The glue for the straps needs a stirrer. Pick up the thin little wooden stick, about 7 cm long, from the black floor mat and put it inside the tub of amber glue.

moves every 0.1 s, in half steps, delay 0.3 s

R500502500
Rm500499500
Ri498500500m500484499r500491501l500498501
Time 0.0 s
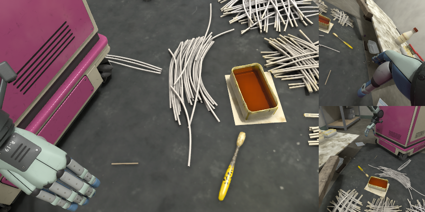C560 R453596278500600500587500451081t513490603i518589604m503590605r489590602l476588586e488470255

Ri496500500m500463488r500464495l502480506
Ri496500500m501454468r502447472l505455497
Rm502466464r502458456l506449473
Rm501486474r502482464l503470461
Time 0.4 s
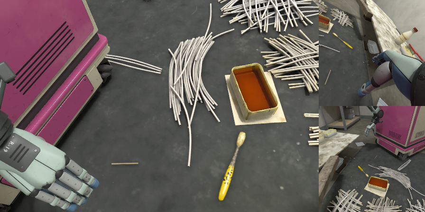C560 R453596278500600500587500451078t513490603i516589604m503570603r489575603l477581589e488470255

Rl502491469
Rm500499495l500500489
Rt500501500i499499500m500500496r500501496l500500496
R505510507500506500500t500502501i499498501
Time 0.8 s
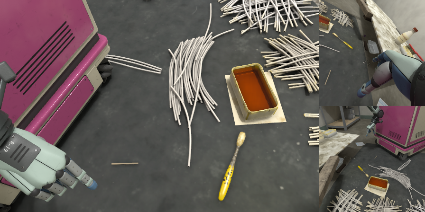C560 R453596278500600500587500451061t513489603i513588604m505537566r491533559l482532554e488470255

R514522518500514500500t500514503i500486503m500500497r500500497l501500498
R519536523500524500500t500506501i500496500m501500500r500500499l501500499
R521546527500532502500t500506497i500497497m500500501
R521550525500536502500t500505492i500494487m500500501
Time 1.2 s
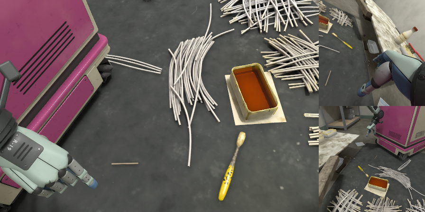C560 R454598279501600500585500447054t513494604i513582606m505537562r491534556l482532550e488472256

R521556523500538500500t500510487i500491486
R516558519500538500500t500510488i500491489
R512558518500538500500t501511493i501491496
R507560517500538500500t500510497i501490499
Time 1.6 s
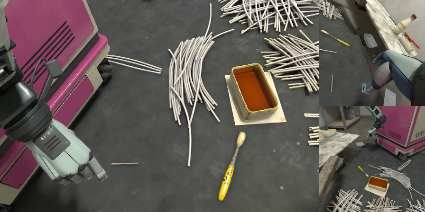C560 R458608285500600501568500427036t513505598i513571595m505537563r492534555l482532550e486481255

R503560518500538500500t501512499i501489500
R500560520500538500500t501509500i501495500e471564495
R496558521500538500500t501506500i501495500e467564496
R492558522500538502500t500503500e467564498
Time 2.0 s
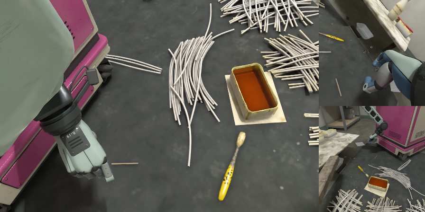C560 R460621289501600501544500410017t514518591i514559591m505537562r492534555l482532550e481494255

R491558526500538502500t499497499i500494498m500500499e476558511
R491554526500536500500t500505497i502489495m500500497r500500498l500500498e496544535
R487554527500536500500t500501500i500499500m500500501r500500501l500501500e515534556
R486548525500526500500t501506498i501497499m500500499r500500499l500501499e522522563
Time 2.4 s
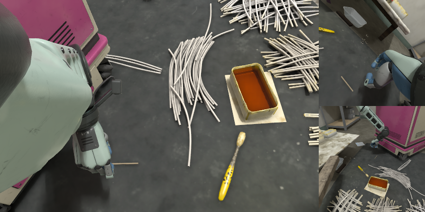C560 R459633294500600501517501402009t514524590i515553591m505537562r492534555l482532550e475507255

R490536520t500499501i498506503m500500502r500500501l500500501e524514561
R492524514i499504502m500500501e518506543
hold
hold
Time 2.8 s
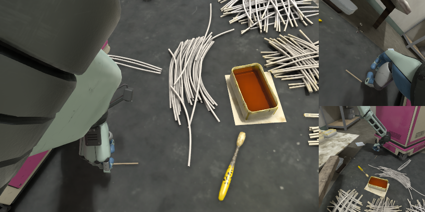C560 R456642299501600500499500400003t515528589i516550590m505537561r492534555l482533549e478513268

Ri500501500
hold
hold
R500504502
hold
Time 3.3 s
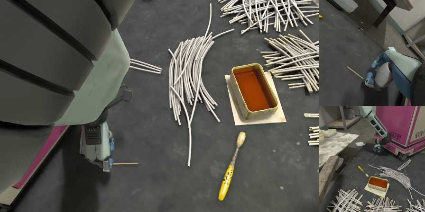C560 R456644299501600500499500400008t514525590i515554592m505537562r492534555l482533550e479513270

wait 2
R500514500
R498532500498502500500
R498546502
R498552502
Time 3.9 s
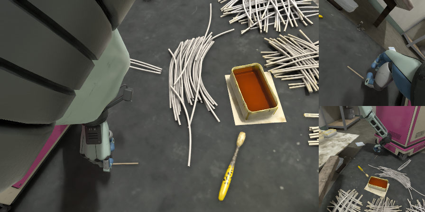C560 R455645300501600500499500400008t514525590i515554592m505537562r492534555l482533550e479514271

R498552500
R498546500
R502534500
R500526500
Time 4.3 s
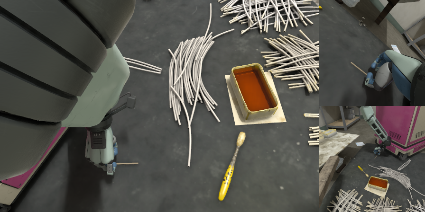C560 R455655300500600500498500400008t514525590i515554592m505537562r492534555l482533550e477521276

R500516500
R500508502i500499500
R500504500t500505500i500495500
hold
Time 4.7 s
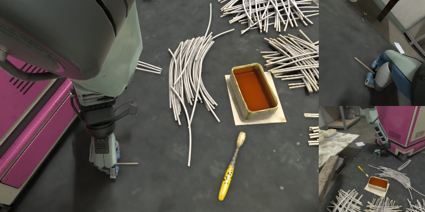C560 R455660300501600500498500400008t514525590i515554591m505537562r492534555l482533550e481521289

Rt500503500
Rt500502500i500495500
hold
Rt500502500i500496500
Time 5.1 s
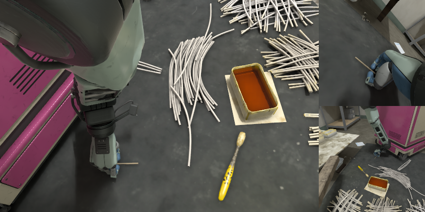C560 R455660300501600500498500400002t514529590i515550591m505537562r492534555l482533550e481521290

Rt500503500i500496500
Rt500504500i500496500
Rt500504500
Rt500500499i500499499
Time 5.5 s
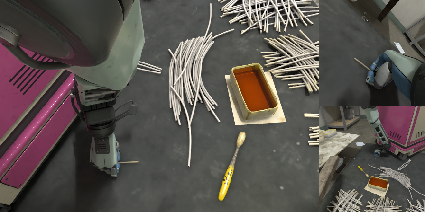C560 R455660300501600500498500400000t514532590i516546591m505537562r492534555l482533550e481521290

Rt501503498i501496498m500500498r500500498l500500498
Rm500500497l501500498
Rr500500497
Rm500500497l501500498
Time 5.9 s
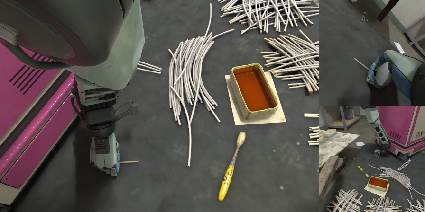C560 R455660300501600500498500400000t514532590i516545591m505537562r492534555l482533549e481521290

Rr500500498
Rm500500497r500500498l500500498
hold
Rm500500497r500500498l500501498
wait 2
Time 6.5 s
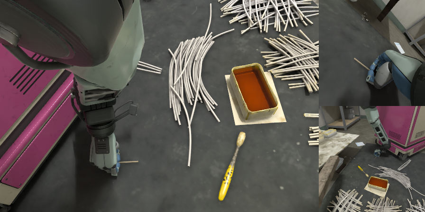C560 R455660300501600500498500400000t514532590i516545592m505537556r492533550l482533545e481521290

R500496500e525480558
R500488500m500501499r500501499l500501499e529472558
R502482500
R500478500500502502500
R505470503
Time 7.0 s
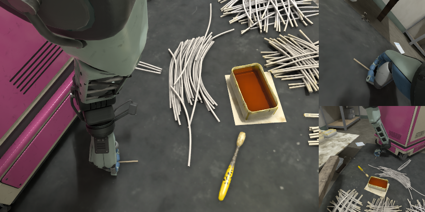C560 R455659300501600500499500400000t515532590i516544592m505537554r492534549l482534544e485518297

R509462504t501504498i501496498r500501499
R513460506
R518464507
R511480506
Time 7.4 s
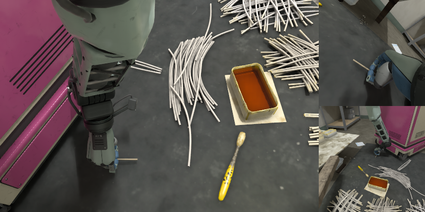C560 R456652300500600500498500400000t515533590i516544592m505538554r492535548l482535544e488512296

R505494503
hold
hold
R513494506498496500500
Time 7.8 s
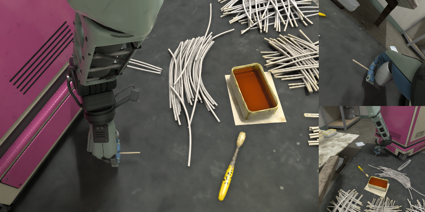C560 R458647302500600500498500400000t515532590i517544592m505538554r492535548l482535543e491507296

R529482513498490502500
R547472522499482506500
R560466525498472509500
R571466529496466509500
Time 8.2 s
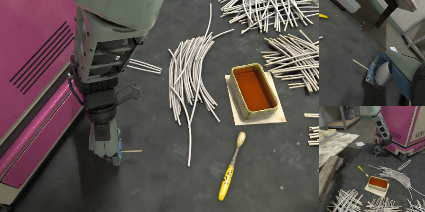C560 R461644303500600499501499400000t515532590i517544592m505538554r492535548l482535543e492505298

R578468534496464511500
R580472536496464511500
R582476535496464511500e514458542
R580482536496464511500e511464539
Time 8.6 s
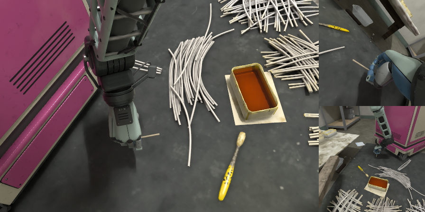C560 R475637309493600496524498403000t515532590i517544592m505538554r492535548l482535543e497495308

R582484537496466509500e510468541
R584486537496464509500
R584490537496464511500
R583494539496464511500
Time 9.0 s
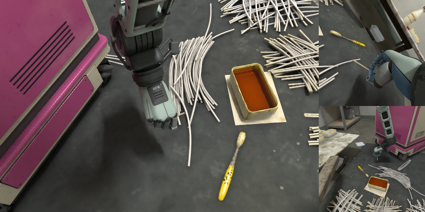C560 R493632317487599490549498413000t515532590i517544592m505538554r492535548l482535543e500487317

R581496540498466509500
R582498537498466509500
R584502535496464511500
R582506535496464511500
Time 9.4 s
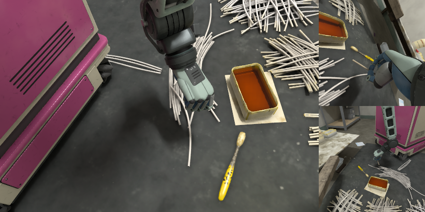C560 R511629325483597484571500429000t515532590i517544592m505538554r492535548l482535543e501482326

R580510538496464509500
R580514536498464509500
R578520536498466509500
R569524532497478507500
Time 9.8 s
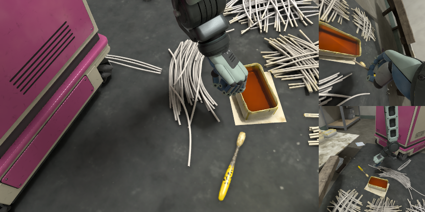C560 R528630332481595476587505451000t515532590i517544592m505538554r492535548l482535543e500483332

R553526525498490502500
R540524517500496500500
R527520511
R513512506
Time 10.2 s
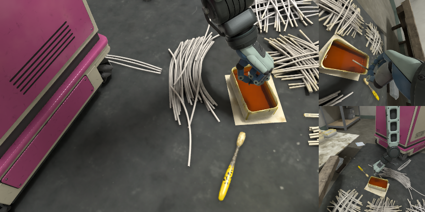C560 R543634338481594471594508466000t515532590i517544592m505538554r492535548l482535543e497490335

R504506501
hold
hold
hold
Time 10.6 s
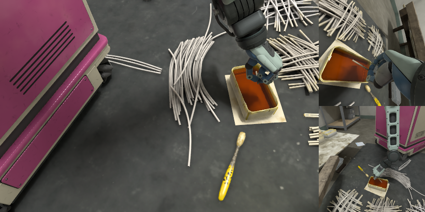C560 R546636340481594471594508467000t515532590i517544592m505538554r492535548l482535543e495495335

hold
R502506500
hold
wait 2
R498516500
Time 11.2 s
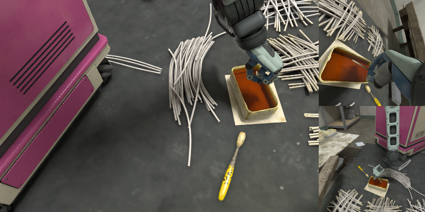C560 R547636340482594471594508467000t515532590i517544592m505538554r492535548l482535543e495495335

R496530501500500502500
R496538501
R498538500
R498534500
R500526500i500496497
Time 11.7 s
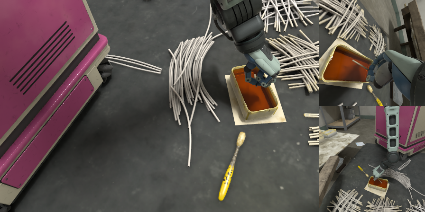C560 R546641340481594471594509467000t515532590i517544592m505538554r492535548l482535543e493500335

R500520500
R502516500t501503499i500497498
Rt500501500i500499500
R500506500t500499500i500501500
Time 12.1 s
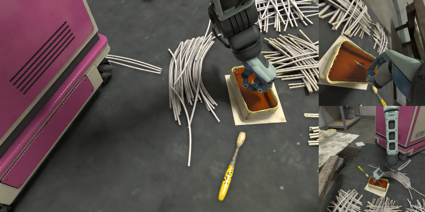C560 R546646340481594471594509467000t515532590i517544592m505538554r492535548l482535543e491506335

Rt500498500i500502500
Rt500496500i500504500
Rt500491500i500510500m500499503r500500501l500500501
Ri499511500m500500505r500498503
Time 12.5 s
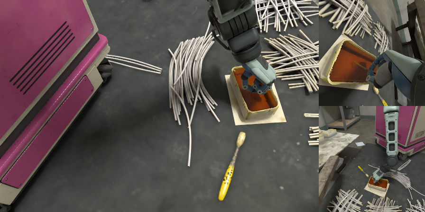C560 R546647340481594471594509467000t515532590i516545592m505538554r492535548l482535543e490507335

Rt499494500i498508500m500500505r500499505l500498504
Rm500500505l500499503
Rm500499504r500500502
R500502500r500500502l500500501
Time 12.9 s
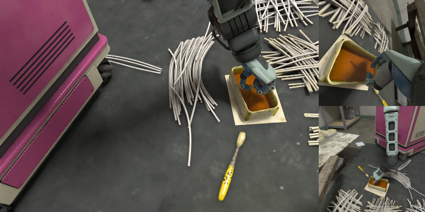C560 R546647340481594471594509467011t515523590i515556592m505537558r492534551l482534545e490507335

R500488500r500500503l501499503
R498472500t500496500i500504500
R491452498t499494500i499506500l500500502
R485436497t500496500i499503500
